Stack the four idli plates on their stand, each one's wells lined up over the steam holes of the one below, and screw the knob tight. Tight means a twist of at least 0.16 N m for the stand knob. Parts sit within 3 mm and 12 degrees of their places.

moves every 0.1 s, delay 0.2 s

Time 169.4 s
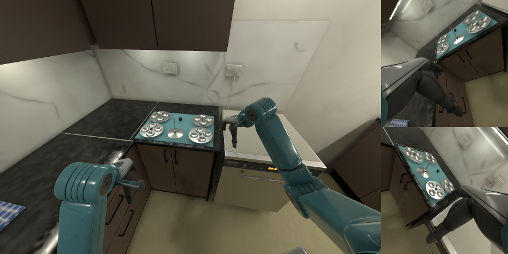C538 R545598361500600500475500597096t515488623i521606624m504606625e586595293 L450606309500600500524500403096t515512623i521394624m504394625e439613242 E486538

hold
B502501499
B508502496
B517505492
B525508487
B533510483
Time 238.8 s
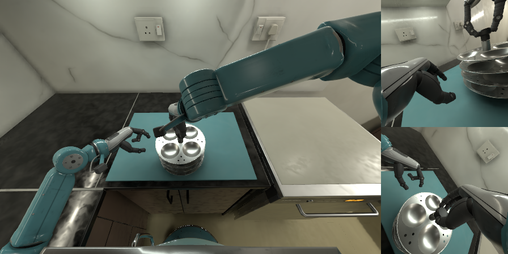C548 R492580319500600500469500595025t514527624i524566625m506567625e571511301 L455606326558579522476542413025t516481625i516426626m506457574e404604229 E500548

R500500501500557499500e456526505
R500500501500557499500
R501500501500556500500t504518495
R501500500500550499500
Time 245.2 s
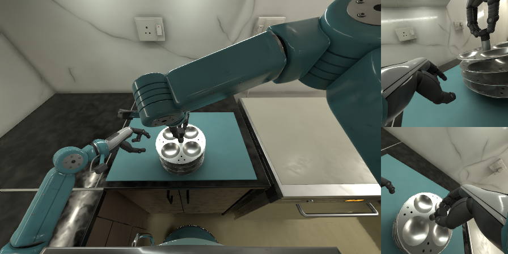C548 R492580319500600500540500592025t515528624i523567625m506568625e555514302 L455606326558579522476542413025t516481625i516426626m506457574e404604229 E500548

R501499500501549499500t502519494i499492498m500491497
R501499500500541499500t502520494e477504494
R501499500500525500500t502521494i499491498m500490497
hold
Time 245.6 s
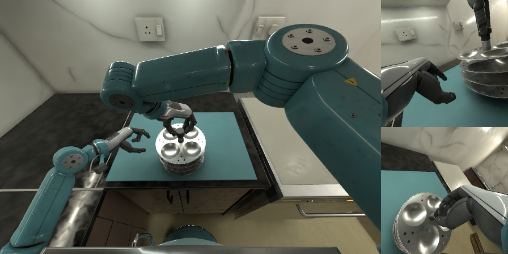C548 R492580319500600500592500538024t515528624i524567625m506567625e540522301 L455606326558579522476542413025t516481625i516426626m506457574e404604229 E500548

hold
Rt501519494i498492498m500491497
Rt501515496i499494499m500493498
Rt500506499i500498499m500497499
R501500500500497500500t500499500i501500500m500501500
R501500500500488500500t500499500i500501500
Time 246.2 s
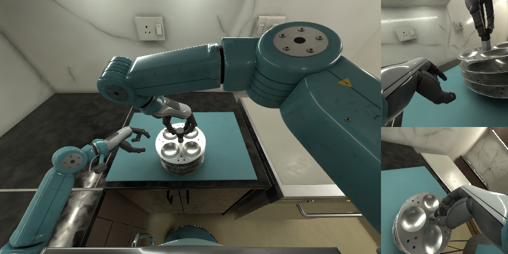C548 R492579319500600500597500524025t515527624i524567625m506568625e537521300 L455606325558579522476542413025t516481625i516426626m506457574e404604229 E500548

R501500500500477500500t500499500i500502500m500502500
R501500500500464500500t499499500i500503500m500503500
R500500499500454500500t499498500i500503500m500503500e527494507
R500500499500449500500t499498499
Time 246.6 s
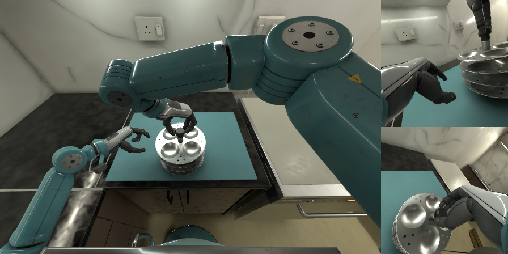C548 R492579319500600500589500546029t516524625i525568625m506569625e539520300 L455606325558579522476542413025t516481625i516426626m506457574e404604229 E500548

R500500500500448500500e538488503
R500500500500449500500
R500500499499449500500t500499500i499501500
R500500499499449500500
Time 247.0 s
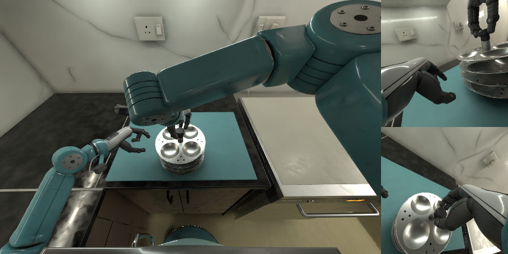C548 R492579319500600501534499594034t515522624i524571625m506572625e552516302 L455606325558579522476542413025t516481625i516426626m506457574e404604229 E500548

R501500500499449501500
R501500500499448501500
R501500500500449500500e542506493
R500500500500453500500
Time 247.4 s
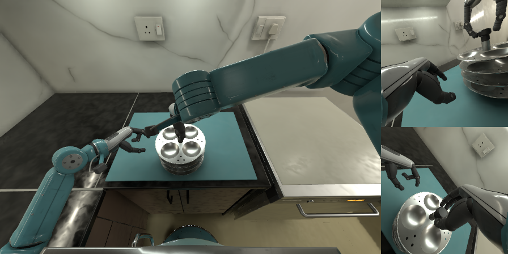C548 R492580319501600500460500592035t515521624i524571625m506572625e572517303 L455606325558579522476542413025t516481625i516426626m506457574e404604229 E500548

R500500501499457501500e520500494
R500500501499459501500
R500499502500460501500
R500500501499460500500e501531506
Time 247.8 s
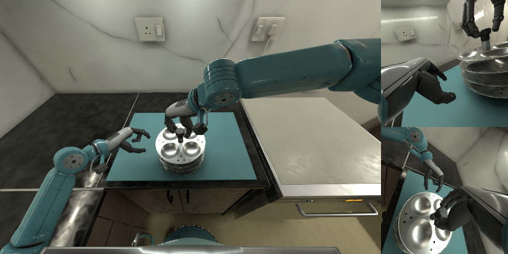C548 R493581319501600501411500546035t515521624i524572625m506572625e585520301 L455607326558579522476542413025t516481625i516426626m506457574e404605229 E500548

R500501501499457500500
R500501501500453500500
R500500501500450500500
R500500500500449500500
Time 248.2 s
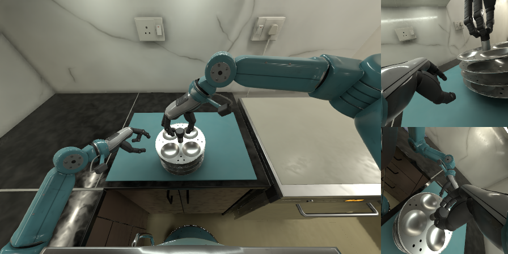C548 R493580319500600500401500487035t515521624i524572625m506572625e585530302 L455606326558579522476542413025t516481625i516426626m506457574e404604229 E500548

R500500500500448500500e452507508
R500500500501448500500
R499500500501452500500
R500500500501458499500e454492498
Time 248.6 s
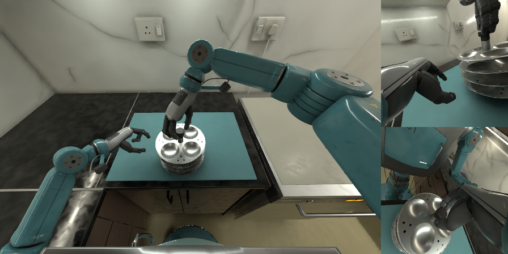C548 R493580319499600499436499423035t515521624i524572625m506572625e569538306 L455606326558579522476542413025t516481625i516426626m506457574e404604229 E500548

R500500500501472499500
R500500501501488499500
hold
hold
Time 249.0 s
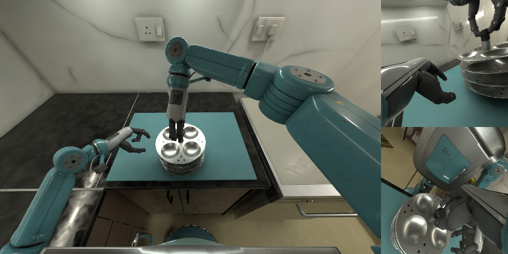C548 R493580319499600499482499402035t515521624i524572625m506572625e552537306 L455606326558579522476542413025t516481625i516426626m506457574e404604229 E500548

R500500500t500501500i500499500m500499500
R500500500501503499500t500505500i500495500m500495500
R500500500500516499500e516498502
R500500500500531500500i500495500m500495500
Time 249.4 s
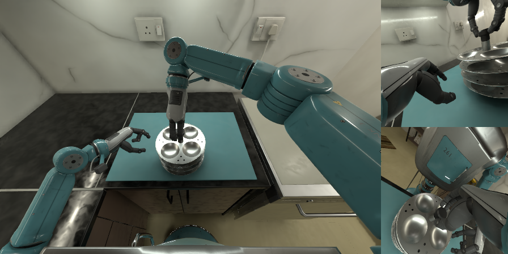C548 R493580319499600500482500402034t515522624i523571625m506571625e551536306 L455606326558579522476542413025t516481625i516426626m506457574e404604229 E500548

R501500500500544500500t501504499i500498499m500498499
R501500500500552500500t502517496i499493498m500492497e556498497
R501500500500556501500t503527491i498487496m500486494
R500500500500556501500t503528490i498486496m499485494e549483490
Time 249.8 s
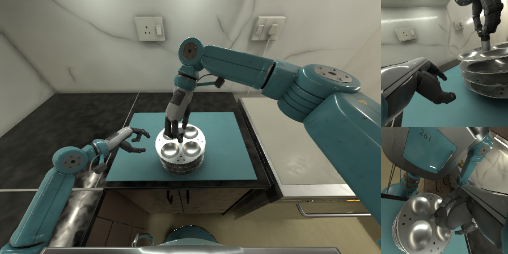C548 R493580319501600500438501422027t515526624i524567625m506568625e563536306 L455606326558579522476542413025t516481625i516426626m506457574e404604229 E500548

R500500500500552501500t503527490i498485496m499484494
R500500500500548501500t503526491i498486496m499485494e524464488
R500500500500544501500t503524492i498487496m500486495
R500500500500540501500t502521493i498489497m500488495
